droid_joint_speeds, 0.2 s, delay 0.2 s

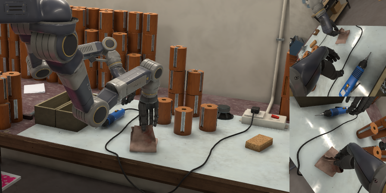R joints -37 39 13 64 3 -91 -43, 477 57 76, -13 -33 -93, 32 88 -36, 0, tips 15 40 126, 22 54 126, 4 50 127, -12 47 122, -28 48 109. L joints 64 46 -63 77 77 -89 -73, 470 294 112, 0 0 -100, -29 96 0, 40, tips 15 -19 125, 21 -74 126, 4 -74 125, -12 -75 122, -28 -77 109. Torso joints 531. Camera -196 -1437 718, 39 87 -30, 92 -40 4

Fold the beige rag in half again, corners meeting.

[-0.01, 0.08, -0.03, -0.18, -0.04, 0.05, 0.02, 1.00, 0.000, 0.000, 0.000, 0.000, 0.000, 0.000, 0.000, 0.000, 0.000, 0.000, 0.000, 0.000, 0.000, 0.000, 0.000, 0.00, 0.00, 0.00, 0.01, 0.00, 0.00, 0.00, 0.58, 0.000, 0.000, 0.000, 0.000, 0.000, 0.000, 0.000, 0.000, 0.000, 0.000, 0.000, 0.000, 0.000, 0.000, 0.000, 0.000]
